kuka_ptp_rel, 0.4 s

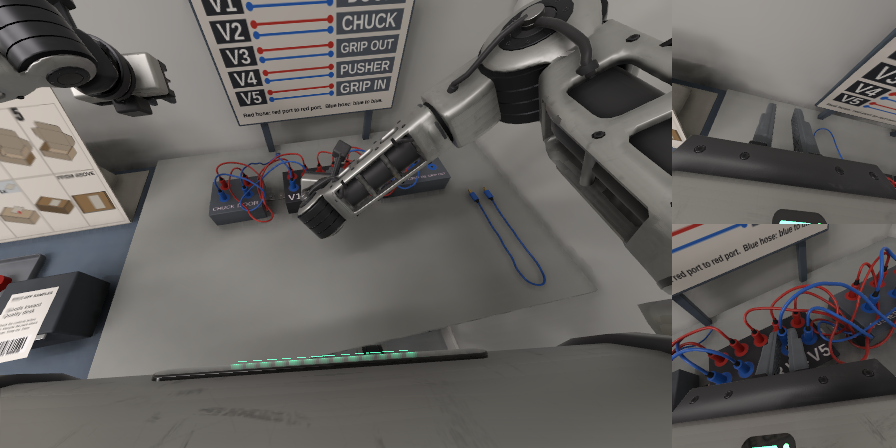R joints 93 1 -130 104 28 -90 -45, 496 -27 84, 88 -15 -45, -17 -99 0, 12. L joints 98 64 -97 114 47 -67 -110, 555 300 238, 75 13 -64, 17 -98 0, 23. Torso joints 424. Base. Head -3 57. Camera 110 -4 464, 54 -3 -84, -6 -100 0

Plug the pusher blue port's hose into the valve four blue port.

R: PTP_REL {A1 -1.52, A2 -0.69, A3 -1.00, A4 -1.30, A5 -1.26, A6 -0.23, A7 0.72}
R: GRIP(0.4)
